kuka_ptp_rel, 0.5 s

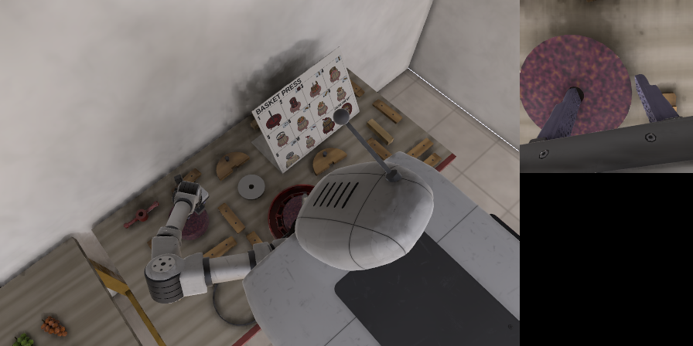R joints -68 99 122 111 105 49 -57, 698 150 787, 21 2 -98, 14 -99 1, 68. Torso joints 684. Base. Camera 71 218 2147, 38 -22 -90, -62 -78 -8

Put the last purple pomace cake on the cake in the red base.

PTP_REL {A1 1.84, A2 -0.53, A3 0.01, A4 -3.45, A5 -6.64, A6 2.61, A7 5.02}
